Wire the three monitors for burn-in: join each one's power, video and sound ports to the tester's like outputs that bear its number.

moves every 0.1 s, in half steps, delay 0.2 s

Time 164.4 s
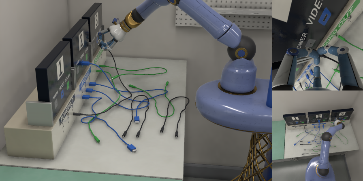C526 R461675739426567509567574492004t500495625i512502632m488504632e545595672

R555510497500502498500
R555518507497510497500
R552524520497518495500
R538528530496524493500
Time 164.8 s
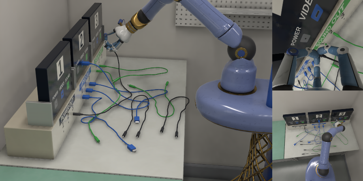C526 R469676738427567509567574492004t500495625i512501632m488504632e548591671

R523526533496528491500e486512493
R513526536494530491500
R511524536496530491500
R514524538496530491500
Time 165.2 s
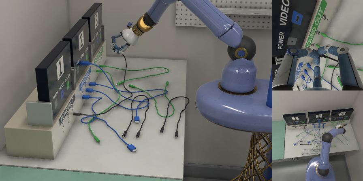C526 R478682744432571519567571478004t500495625i512501632m488505632e548591671

R515526535496528491500
R515526537496528493500
R515524537496530493500
R513522536496530493500
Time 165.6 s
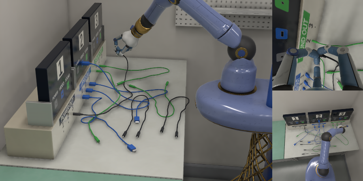C526 R481689753443576530565565459004t500495625i512501632m488504632e544597671

R513520534496528491500
R513522536496528491500
R513526536496528493500
R511530536496530493500
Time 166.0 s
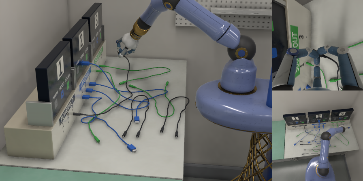C526 R484693760453580538559560446004t500495625i512502632m488504632e541601672

R507536537496528493500
R503552536499520494500
R499564531499512496500
R497560519500506498500
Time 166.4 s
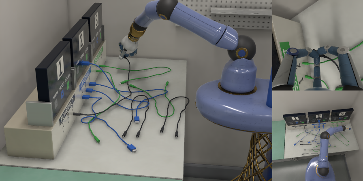C526 R487700768466584543549555432004t500495625i512502632m488504632e535612672

R496548507
R498534500
R500520500
R500508502
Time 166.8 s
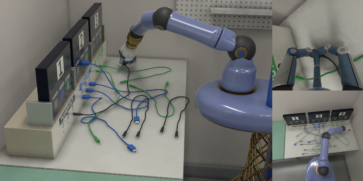C526 R486713773471585544546553429004t500495625i512502632m488504632e532624677

R500502502t500500502i486497490m513495490
R500500500
hold
hold
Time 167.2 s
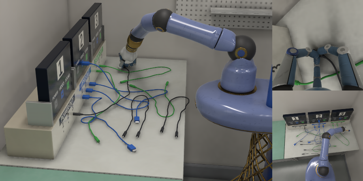C526 R486715773471585544547553429004t500495625i512502632m488504632e532625678

hold
Ri487496490
Rt500498503i490498492m511496491
Rt500492505i498502497m503500496
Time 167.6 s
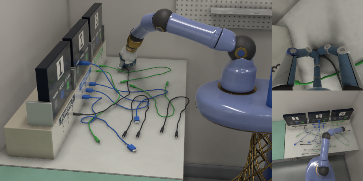C526 R486715773471585544546553429004t500495625i511502632m488505632e532625678

Rt500487507i505506500m496504499
Rt500486507i506507501m494506501
Rt500491504i506507502m494506502
Rt500497501i503504501m497503501
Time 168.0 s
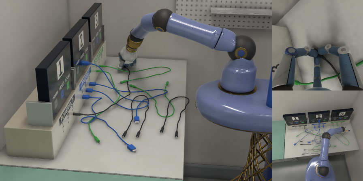C526 R486715773471585545546553429010t500488629i513504631m488505631e532625678

hold
hold
hold
hold
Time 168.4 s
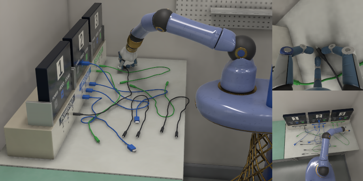C526 R486715773471585545546553429024t500480633i518510632m483511632e532625678

R506488490e499490486
R512476481
R519462468
R524454463
